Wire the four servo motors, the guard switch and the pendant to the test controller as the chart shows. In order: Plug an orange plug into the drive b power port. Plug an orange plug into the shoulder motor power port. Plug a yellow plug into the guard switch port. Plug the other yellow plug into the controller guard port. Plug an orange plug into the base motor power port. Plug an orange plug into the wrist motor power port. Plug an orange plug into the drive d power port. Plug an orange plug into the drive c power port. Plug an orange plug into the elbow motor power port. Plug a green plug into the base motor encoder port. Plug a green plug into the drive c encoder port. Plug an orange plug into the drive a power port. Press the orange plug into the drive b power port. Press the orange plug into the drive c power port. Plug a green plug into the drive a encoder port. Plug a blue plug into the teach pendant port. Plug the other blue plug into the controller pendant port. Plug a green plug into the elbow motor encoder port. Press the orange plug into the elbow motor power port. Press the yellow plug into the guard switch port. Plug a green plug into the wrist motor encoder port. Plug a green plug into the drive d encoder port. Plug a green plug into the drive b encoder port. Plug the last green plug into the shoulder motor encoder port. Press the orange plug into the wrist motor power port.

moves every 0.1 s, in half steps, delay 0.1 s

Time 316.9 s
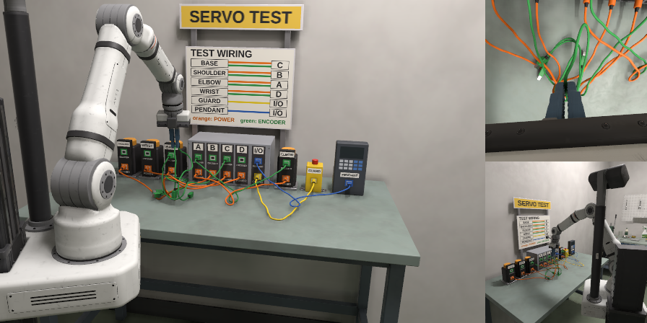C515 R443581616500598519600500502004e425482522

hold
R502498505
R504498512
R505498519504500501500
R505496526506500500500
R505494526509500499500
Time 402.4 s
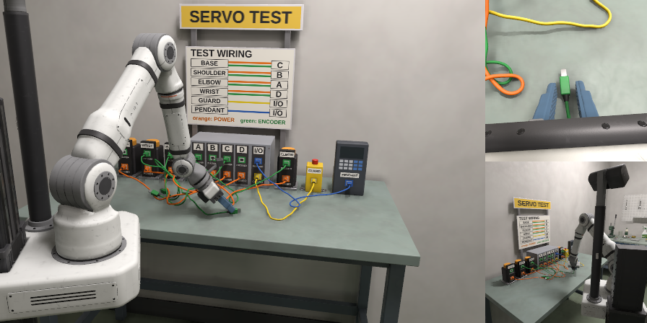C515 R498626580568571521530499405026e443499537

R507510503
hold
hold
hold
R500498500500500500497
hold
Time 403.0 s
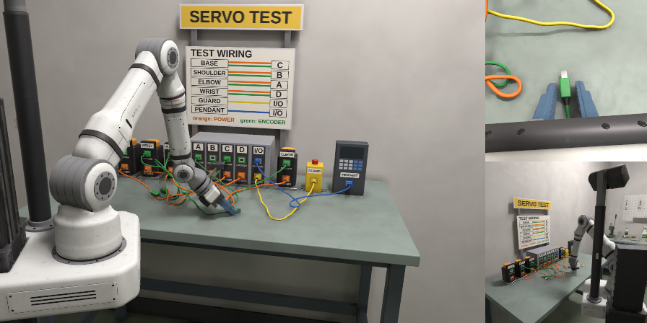C515 R499627581569569522531499405026e444502540

R500500500500500500497
R500500500500500500497
R500500500500500500497
R500500500500500500497
R500500500500500500497
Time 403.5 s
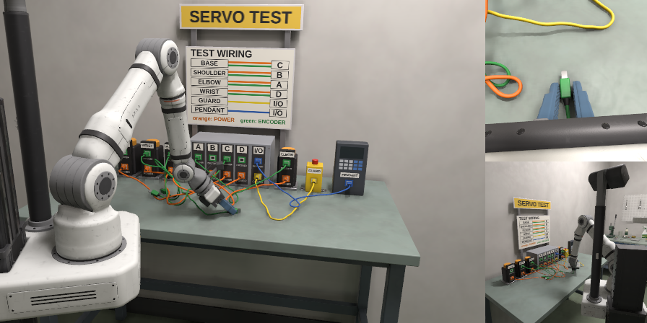C515 R499627581569569522531499405017e444502540

R500500500500500500497
R500500500500500500497
R498500499500500500497
hold
hold
R501498498499500502500
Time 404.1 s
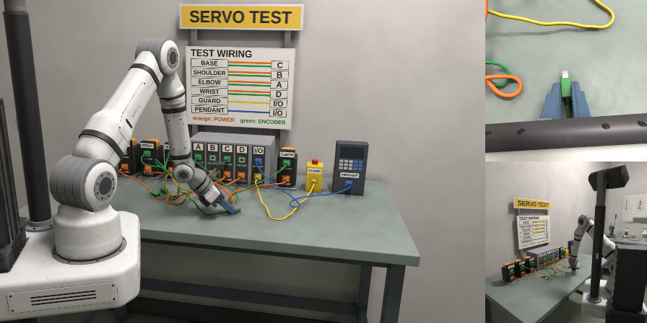C515 R499628581569569522531499405014e444502540

R498492499496500511500
R496486499494500521500
R496484499493502529500
R497488497490502535500
R498490499490500537500
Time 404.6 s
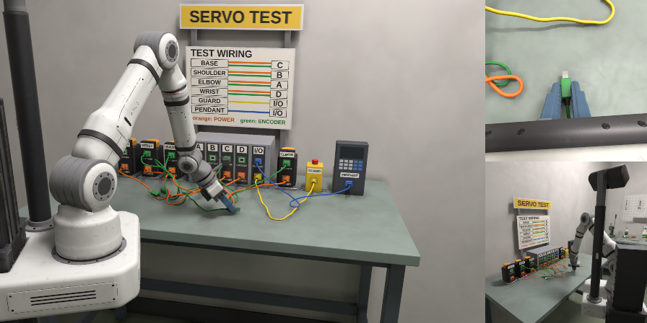C515 R499625581555582517530499405013e446496534

R497492501491498533500
R497492501493498529500
R496494500491500529500
R496494499491500529500
R494496498489500532500
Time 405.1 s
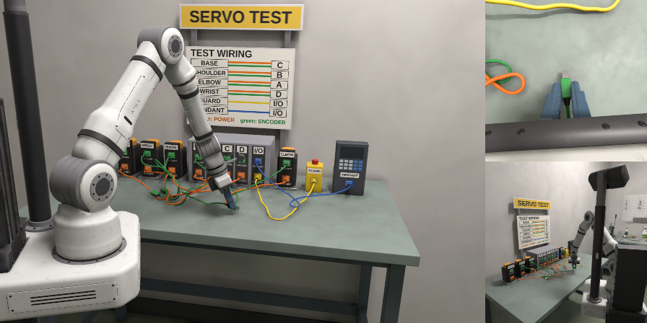C515 R499624581534594511530500405013e449494530

R494496498489500539500
R491496501489500543500
R489496500487500549500
R487496499484500556500
R487496501482498560500
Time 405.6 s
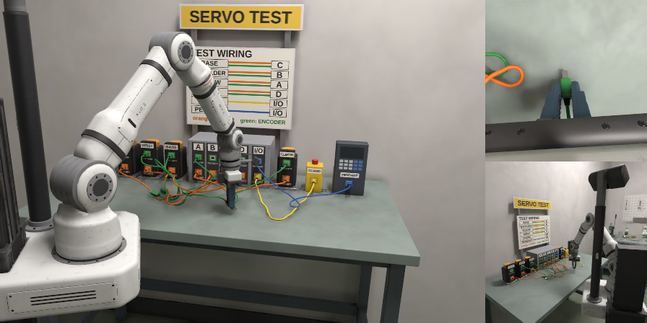C515 R497624581498600500530500405013e456498529

R487494499485498559500
R486494498485500554500
R486496497486500546500
R488502497490500537500
R490504498491500527500
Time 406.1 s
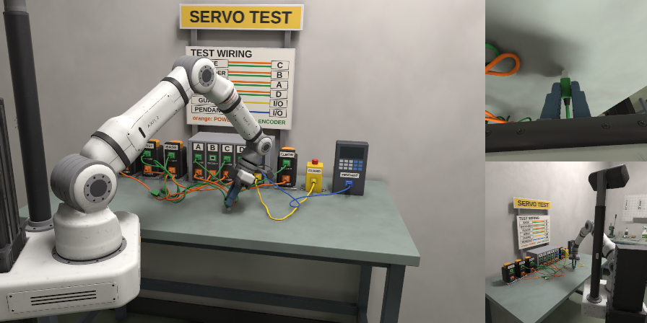C515 R494625581454588487531502405013e470513534

hold
R498502499498500506500
hold
hold
R500506500
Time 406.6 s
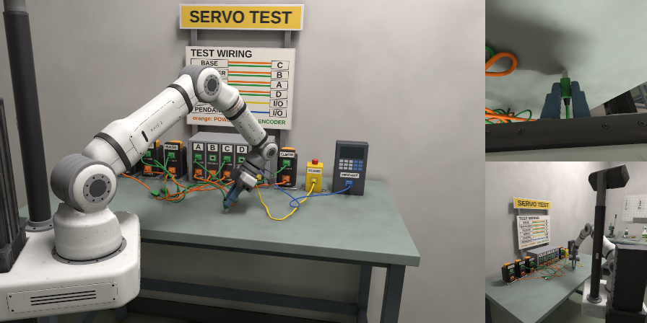C515 R493625580445582484530502405013e473519536

R498510499
R498512499
R500512500501500498500
R500508500502500494500
R500508500503500488500
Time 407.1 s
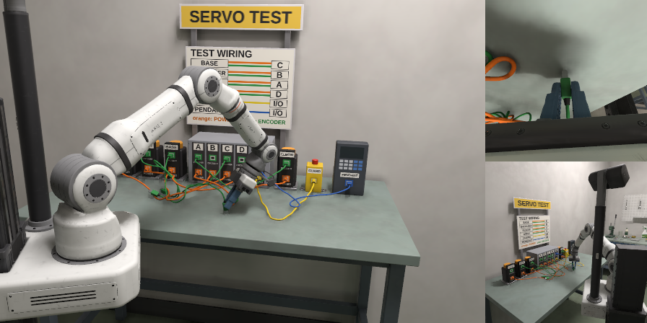C515 R493627580447583485530502405014e473519536

R502508501506500479500
R502508501510500470500
R504508501510500463500
R504506501511500461500
R506506500511500461500
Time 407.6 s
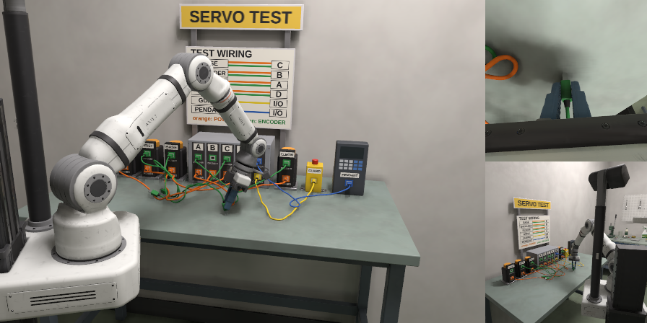C515 R494627581468594491531501405014e466508533

R506504500511500461500
R506504500509500467500
R504502501508500475500
R504498501
R502494501
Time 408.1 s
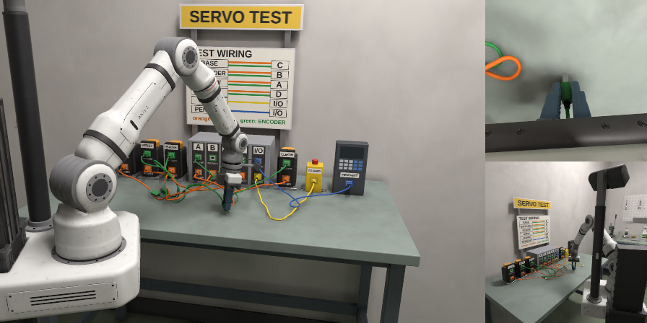C515 R494627581491600499531501405014e459501531

R500482500
R500474500
R500478500
hold
hold
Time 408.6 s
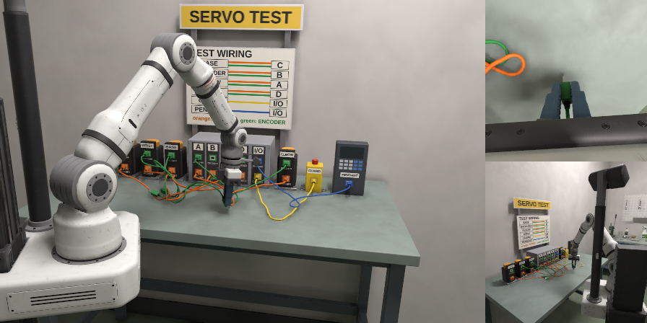C515 R494623581492600499531501405013e457499529

hold
R499478502506496496493
R500456504516492493493
R500442504532484491493
R500442504543478489500
R501450509549478490500
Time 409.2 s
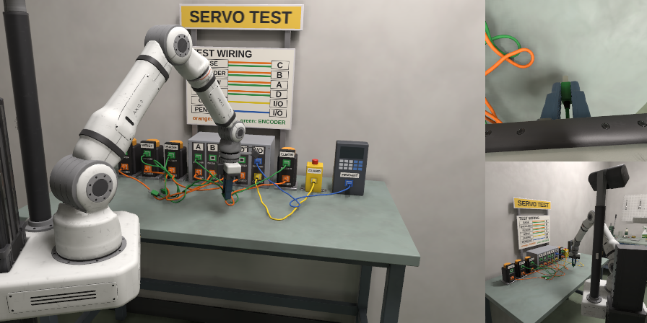C515 R494614582496599514539514409013e453490520

R502460512548480493500
R506468513547482495500
R509472516548484500500
R505474519549486502500
R506474524552486506500
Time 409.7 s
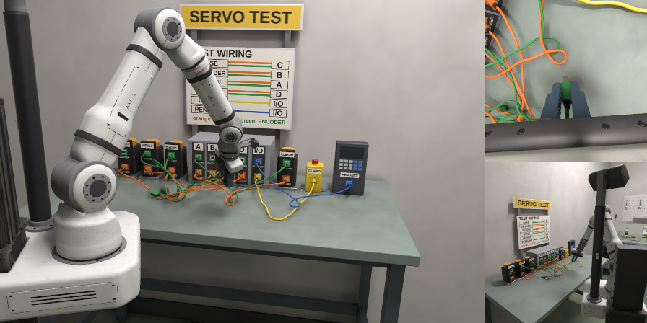C515 R495604585495585553553547429013e454485510

R507474526553488508500
R510472528553490513500
R508472527552492516500
R507474526549494522500
R507476526545496527500
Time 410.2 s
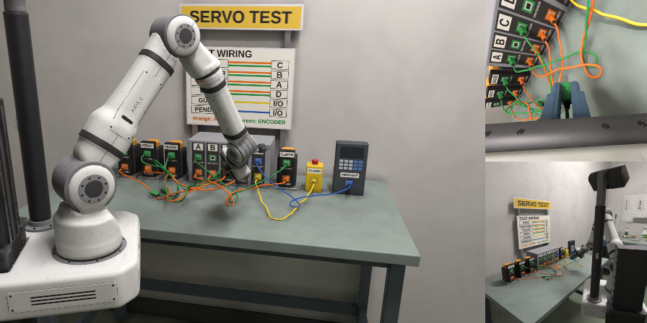C515 R497598591483556581552575459013e463489510

R508476529541496532500
R507480531536498534500
R505486536533500537500
R505492545527500539500
R509496558522500541500
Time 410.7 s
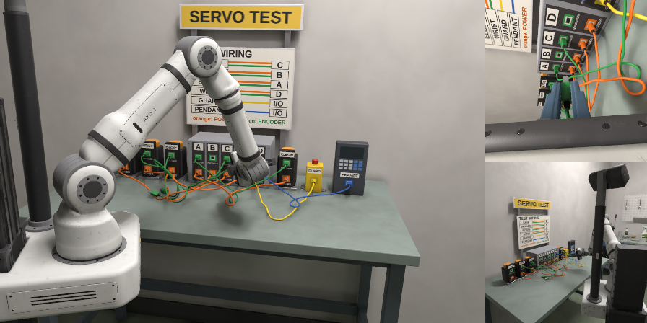C515 R499594599470516594525596492013e477505518

R512500572517502539500
R514502588508502527500
R514506600
R515514603500500504500
R516524595
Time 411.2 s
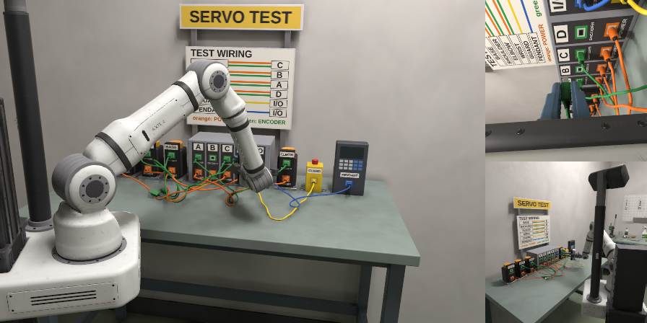C515 R502595621469499595502600501013e479519531

R515536581500502500500
R513540570
R510534556
R508522540
R503510519
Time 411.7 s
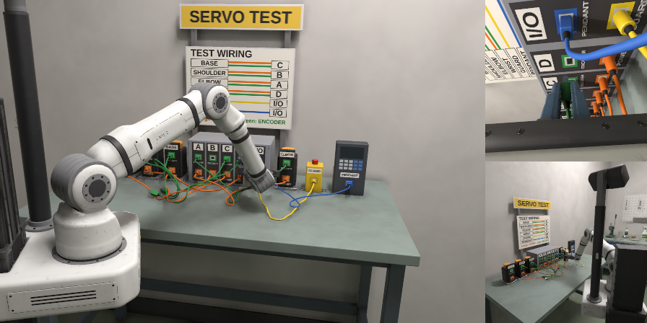C515 R505603639469499595501600502013e479533540

hold
R500500500
hold
hold
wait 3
R501500509
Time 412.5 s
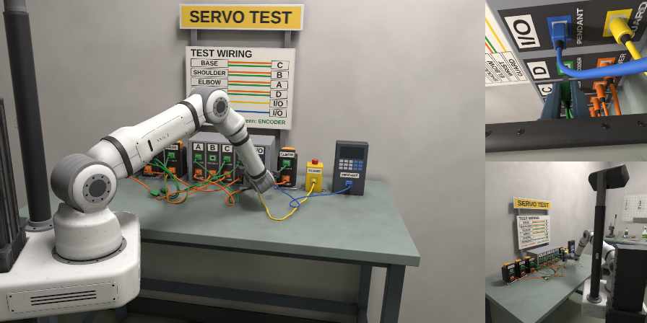C515 R506604641469499595501600501013e479534540

R503500519
R503500520
R502498516
R502498512
R502500512
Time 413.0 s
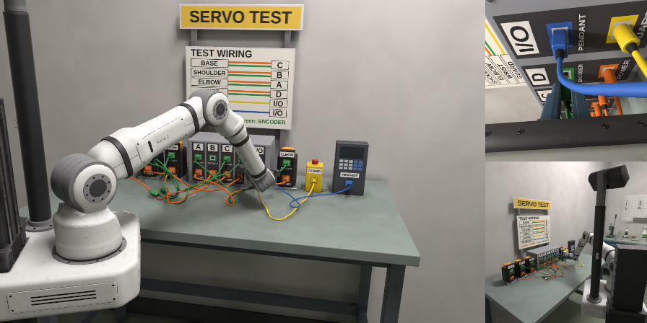C515 R506604645469499595501600502013e479536541

R503500514
R503500519
R504500521
R506500524
R505500519
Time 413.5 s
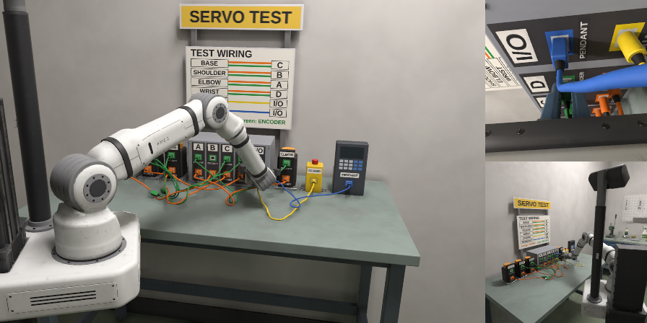C515 R507604648469499595501600502013e478539543

R503500514
R500500504
R499500497
hold
hold
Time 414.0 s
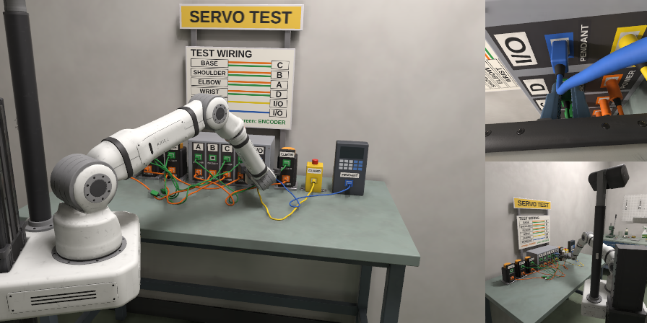C515 R507604649470499595501600502013e478539543

R499500497500500500515
hold
hold
hold
R501500496
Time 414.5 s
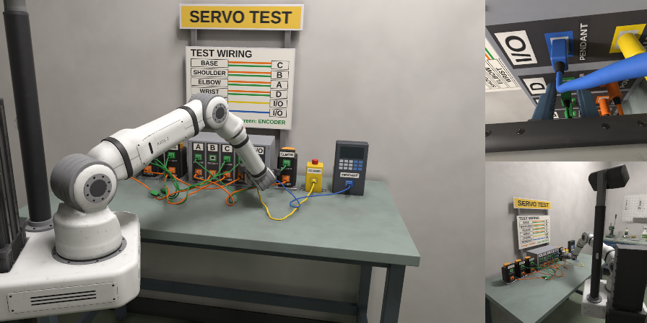C515 R507604649470499595501600502028e478538543

R507498483
R513498467
R520498450
R523496442
R516478450499496497500
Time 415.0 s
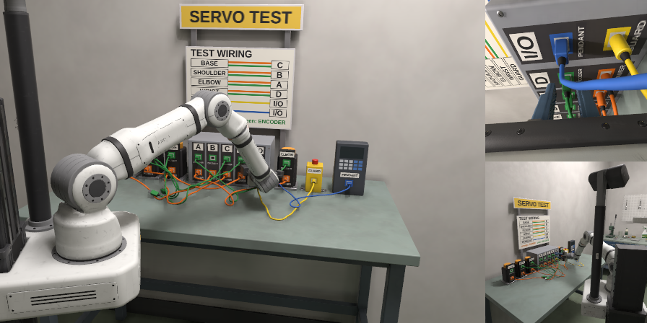C515 R511604640470499595501600502028e481535539

R503456460499490493500
R484432459497476481500
R466426450494460472500
R451434446496448462500
R441454448496442457500
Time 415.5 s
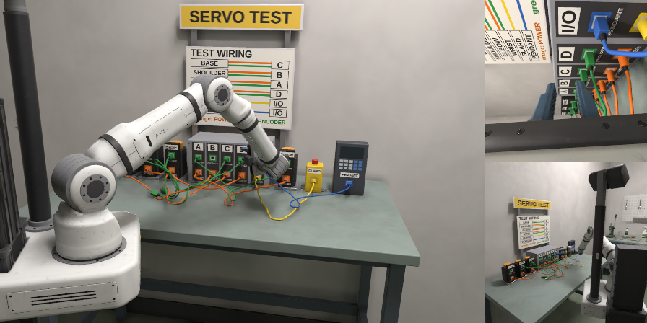C515 R506588628448509585520598502028e481522531

R437466453497440454500
R438470456497438454500
R441472459500438452500
R446474463500440452500
R447478466502442453500
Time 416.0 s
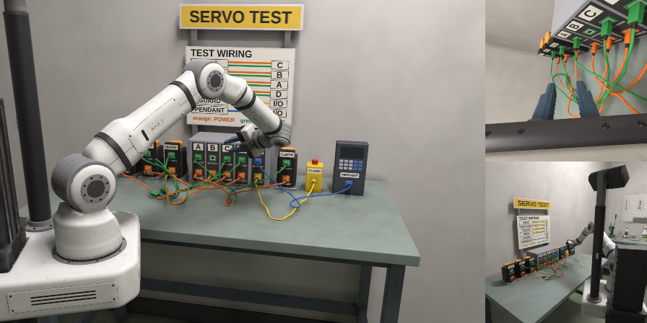C515 R491580619423535553550585517028e477515530

R444480469504442452500
R441490476509444452500
R438498484510446452500
R434504487510448452500
R434506488512448453500
